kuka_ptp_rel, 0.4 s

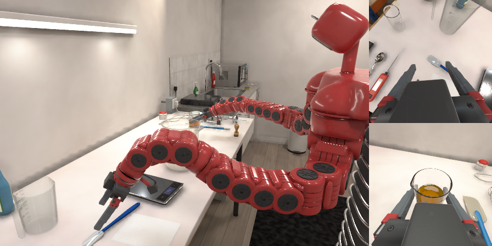R joints 56 31 -10 -1 57 -17 -67, 821 -514 102, 88 16 -44, 17 -98 0, 70. L joints 75 29 -28 10 0 -31 15, 715 506 119, 55 13 -82, 50 -85 20, 80. Torso joints 605. Camera 251 1003 578, 36 -88 -29, -93 -38 -1

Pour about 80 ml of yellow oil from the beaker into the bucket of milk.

R: PTP_REL {A1 0.17, A2 0.05, A3 -0.19, A4 -0.04, A5 0.00, A6 0.06, A7 0.11}
R: GRIP(59.6)
